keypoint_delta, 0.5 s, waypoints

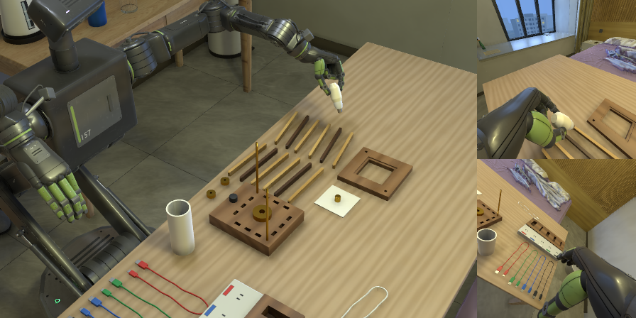R -377 821 881, 0 100 0, 80 0 -60, 96, tips 15 -12 123, 21 106 124, 4 106 125, -13 107 122, -28 104 102. L 247 969 1478, 27 84 -47, -87 1 -49, 14, tips 15 -26 124, 16 -66 126, 7 -45 63, -10 -42 56, -22 -42 51. Base. Camera 1128, -2 64 77, 100 3 0

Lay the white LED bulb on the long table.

R500500500 L537555592531479486506480475t501483495i502518495m500500500r499500501l500500500 B500500500
